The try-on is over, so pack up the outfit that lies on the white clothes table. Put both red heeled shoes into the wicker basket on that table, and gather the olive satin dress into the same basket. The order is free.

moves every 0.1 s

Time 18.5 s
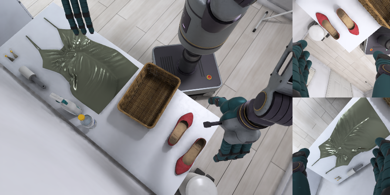C572 R428686425500600500512500401202t500381732i537616735m500616735r463616735e510562493 L583688277500600500488500599202t500620732i537383734m500383734r463383734e610533362

R501498502 L501498501t500499500i500501500m500501500r500501500
R502498509 L501503498500497499500t500494500i500506500m500506500r500506500
R505498520 L501512493501492498500t500488500i500512500m500512500r500512500
R509498532 L502521489503488497500t500489500i500512500m500512500r500512500
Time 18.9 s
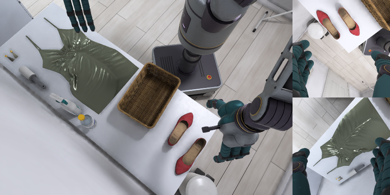C572 R429686431500600500512500401202t500381732i537616735m500616735r463616735e511560495 L583692275502600502480499598190t500611732i537393735m500393735r463393735e608535359

R513496541 L503526485503485497500t500490500i500511500m500511500r500511500
R514495546 L503529484503483497500t500493500i500511500m500511500r500511500
R515495548 L503531485502483496500t500494500i500511500m500511500r500511500
R514496549 L502532486502483496500t500494500i500511500m500511500r500511500
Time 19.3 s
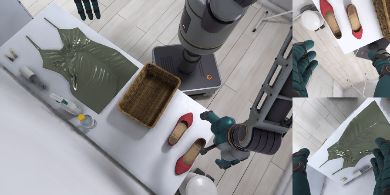C572 R435685449499600499513500401202t500381732i537616735m500616735r463616735e517552509 L584706268507599510456494589167t500602733i537407735m500407735r463406735e597544345

R512497548 L500532486502483496500t500493500i500511500m500511500r500511500
R511499547 L501534485501483496500t500492500i500511500m500511500r500511500
R510501544 L502536485501485496500t500491499i500511500m500511500r500511500
R509501537 L504540485501487498500t500491499i500511500m500511500r500511500
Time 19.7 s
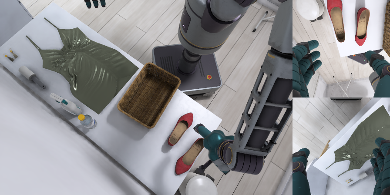C572 R440685468499600499513499401202t500381732i537616735m500616735r463616735e524546521 L584721262510598517434493575144t500592732i537420735m500420735r463420735e586559331

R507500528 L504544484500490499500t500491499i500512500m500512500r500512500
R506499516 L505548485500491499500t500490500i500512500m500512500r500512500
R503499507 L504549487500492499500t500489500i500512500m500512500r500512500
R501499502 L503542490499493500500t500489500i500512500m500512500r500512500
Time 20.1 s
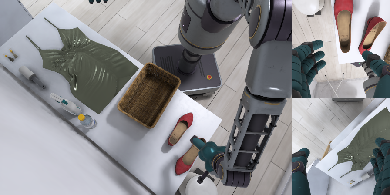C572 R442686474499600499512500401202t500381732i537616735m500616735r463616735e526545525 L585742255510597523424492565119t500581732i537434735m500434735r463434735e580578318

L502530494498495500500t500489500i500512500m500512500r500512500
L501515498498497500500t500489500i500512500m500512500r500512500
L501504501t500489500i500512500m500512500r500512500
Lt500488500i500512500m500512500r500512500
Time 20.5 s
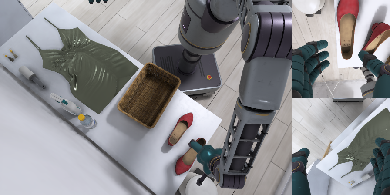C572 R442686474500600500512500401202t500381732i537616735m500616735r463616735e526545525 L585749254509597523422493562092t500569732i537449735m500449735r463449735e578586314

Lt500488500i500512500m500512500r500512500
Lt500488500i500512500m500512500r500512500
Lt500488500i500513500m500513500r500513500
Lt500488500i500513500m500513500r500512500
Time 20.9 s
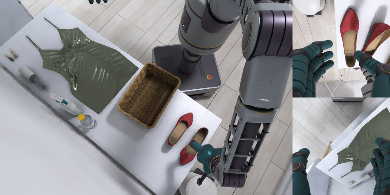C572 R441686474500600500512500401202t500381732i537616735m500616735r463616735e526545525 L585749254509597522422493562063t500555732i537464735m500464735r463464735e579585314

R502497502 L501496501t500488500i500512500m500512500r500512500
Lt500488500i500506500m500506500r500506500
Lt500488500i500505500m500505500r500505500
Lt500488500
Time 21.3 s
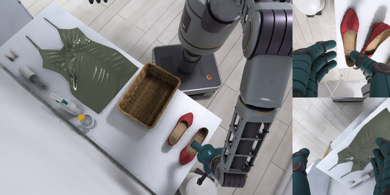C572 R442685474500600500512500401202t500381732i537616735m500616735r463616735e526545525 L585749254509597522422493562040t500541732i537473735m500473735r463473735e579585314

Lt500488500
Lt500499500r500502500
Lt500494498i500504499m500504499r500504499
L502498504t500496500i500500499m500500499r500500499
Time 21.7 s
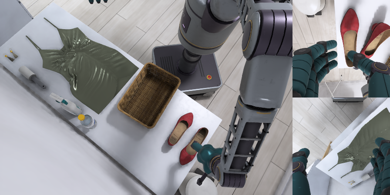C572 R442685474500600500512500401202t500381732i537616735m500616735r463616735e526545525 L585749254509597522422493562030t500534731i537476734m500476734r463476734e579585314

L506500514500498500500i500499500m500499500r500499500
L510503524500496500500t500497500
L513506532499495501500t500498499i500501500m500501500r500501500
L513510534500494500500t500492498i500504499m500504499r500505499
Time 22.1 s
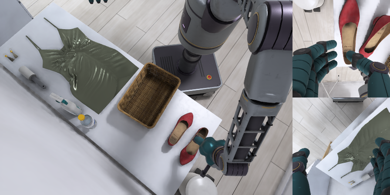C572 R442685474500600500512500401202t500381732i537616735m500616735r463616735e526545525 L589752264507597522418493557027t500530731i537475734m500475734r463475734e580581316

L510519524500496500500t500499500i500501500m500501500r500501500
L505527511t500496499i500502499m500502499r500502499
L502527504t500502502i500497501m500497501r500497501e500522488
L501521501t500502501
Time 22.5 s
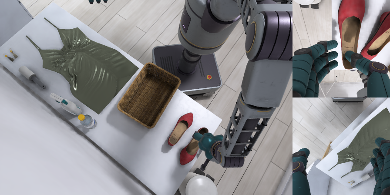C572 R442685473500600500512500401202t500381732i537616735m500616735r463616735e526545525 L591763269507597523417493555023t500527731i537476734m500476734r463476734e581585314

R501498502 L501515500t500502501
L500512501i500499500m500499500
L500507502
hold
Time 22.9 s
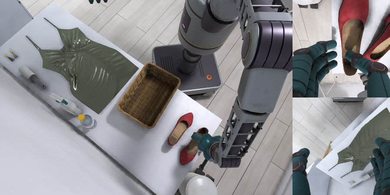C572 R442685474500600500512500401202t500381732i537616735m500616735r463616735e526545525 L591768269507597523417493555026t500528732i537474735m500474735r463475735e580590311

hold
Li500501500m500501500r500501500
Lt500495500i500505500m500505500r500506500
hold
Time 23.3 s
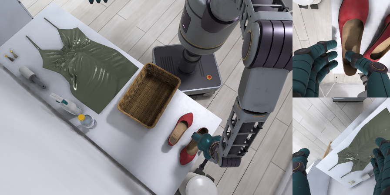C572 R442685474500600500512500401202t500381732i537616735m500616735r463616735e526545525 L591768269507597522417493555022t500527732i537477735m500477735r463478735e581590311

Li500505500m500505500r500506500
Lt500495500i500505500m500505500r500506500
Lt500501500i500505500m500505500r500506500
L501498501t500501500i500505500m500505500r500506500
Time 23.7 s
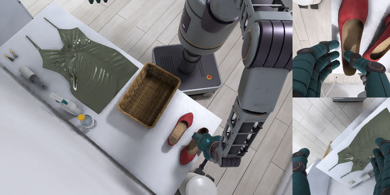C572 R442685474500600500512500401202t500381732i537616735m500616735r463616735e526545525 L591768269507597522417493555013t500524732i537483735m500483735r463485735e581590311

Li500505500m500505500r500506500
Li500505500m500505500r500506500
Li500505500m500505500
Lt500499500i500501500m500501500r500501500
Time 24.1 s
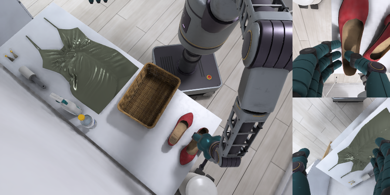C572 R442685474500600500512500401202t500381732i537616735m500616735r463616735e526545525 L591768269507597522417493555008t500525732i537488735m500488735r463491735e581590311

Lt500492497i500503498m500503498r500503498
Lt500483493i500507496m500507496r500508496
Lt500475489i500512494m500511495r500512494
Li500513495m500511496r500511495
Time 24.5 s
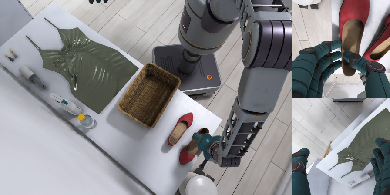C572 R442685474500600500512500401202t500381732i537616735m500616735r463616735e526545525 L591768269507597522417493555002t500520730i537489734m500490733r463493733e580590311

Lm500511496r500511495
Li500513495m500511495
hold
hold
L499483502
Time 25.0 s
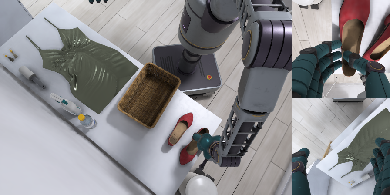C572 R442685474500600500512500401202t500381732i537616735m500616735r463616735e526545525 L591767269507597522417494555001t500520730i537489734m500490733r463493733e580590311

L496467503500501500500
L491454506500508500500
L487450512501516501500
L482447513501521500500
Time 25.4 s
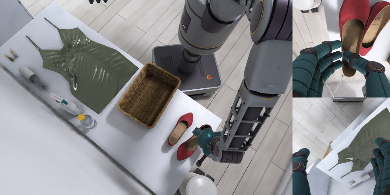C572 R442685474500600500512500401202t500381732i537616735m500616735r463616735e526545525 L587749272510597520427493568001t500520730i537490734m500490733r463493733e580576319

L479447513501522500500
L474452515502524500500
L471460518503526500500
L471472518503530499500
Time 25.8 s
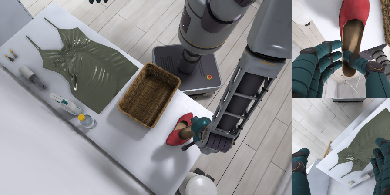C572 R442685474500600500512500401202t500381732i537616735m500616735r463616735e526545525 L575731278516597515457493590001t500520730i537490734m500490733r463493733e579560332

L474483517502532499500
L473492519502533500500
L471496519502533500500
L470498520502533500500
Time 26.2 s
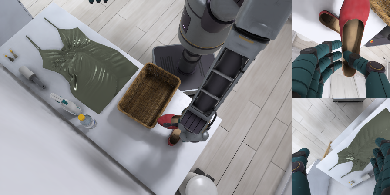C572 R442685474500600500512500401202t500381732i537616735m500616735r463616735e526545525 L564729286523597507505492600001t500520730i537490734m500490733r463493733e576555339

L470498520502532500500
L471497520502532500500e492497507
L472497520502532500500
L473498521502531500500
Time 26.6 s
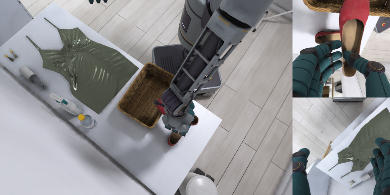C572 R442685474500600500512500401202t500381732i537616735m500616735r463616735e526545525 L551729294525597497552490585001t500520730i537490734m500490733r463493733e572552344

L472498522502531501500
L471498522501532501500
L471498522501532500500
L471499522501532500500
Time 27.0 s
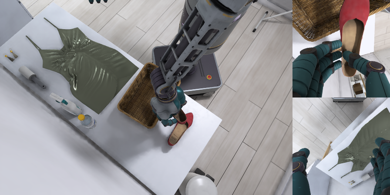C572 R442685474500600500512500401202t500381732i537616735m500616735r463616735e526545525 L538729303521597486585489551001t500520730i537490734m500490733r463493733e569550349

L470500520501532500500
L471501520501532500500
L473501520501532500500
L474502520501532500500
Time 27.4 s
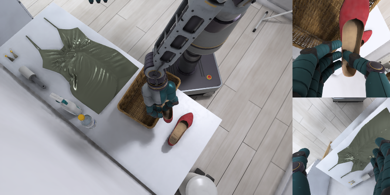C572 R442685474500600500512500401202t500381732i537616735m500616735r463616735e526545525 L526731311513597479599488504001t500520730i537490734m500490733r463493733e565549352

L474502520501532500500
L475503520500531500500
L476502520500529500500
L481501516501522500500
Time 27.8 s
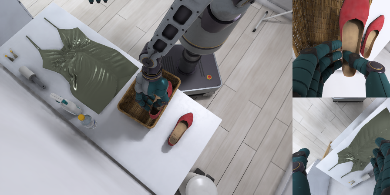C572 R442685474500600500512500401202t500381732i537616735m500616735r463616735e526545525 L516733318504597475592487464001t500520730i537490734m500490733r463494733e562549355

L486500512501516500500
L494500506500508500500
L499499503500502500500t500480491i500511495m500512495r500511495
hold
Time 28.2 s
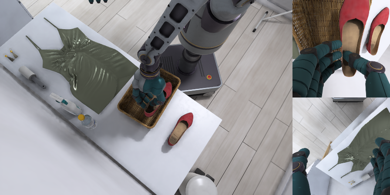C572 R442685474500600500512500401202t500381732i537616735m500616735r463616735e526545525 L512734321501597475586486450001t500520730i537490734m500490733r463494733e560550356

L501497501
L501499502e497504496
L500510503500499500500
L499524504500498500500
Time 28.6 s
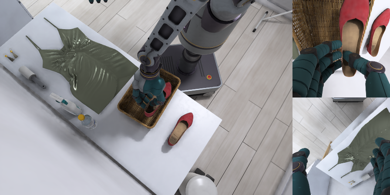C572 R442685474500600500512500401202t500381732i537616735m500616735r463616735e526545525 L511737321501597475586487452001t500520730i537490734m500490733r463494733e559551355

L497535505500498500500
L498539504499498500500
L499538503e460531501
R502498502 L500533503
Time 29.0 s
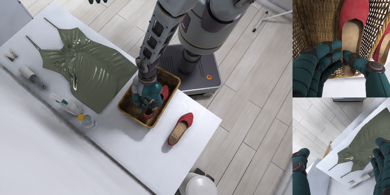C572 R441685474500600500512500401202t500381732i537616735m500616735r463616735e526545525 L510755322502597475588486454001t500520730i537490734m500490733r463494733e543562355

L501525502500500500500
L501518501
L501515501
L502514502t500485494i500508497m500509496r500508497
